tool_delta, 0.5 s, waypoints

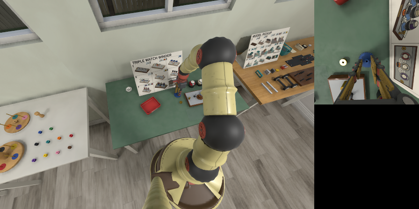R 184 853 570, 0 100 0, -24 0 97, 29. Base. Camera 886, 0 88 47, 100 0 0

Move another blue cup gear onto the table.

R497497435500500500500 B500501500
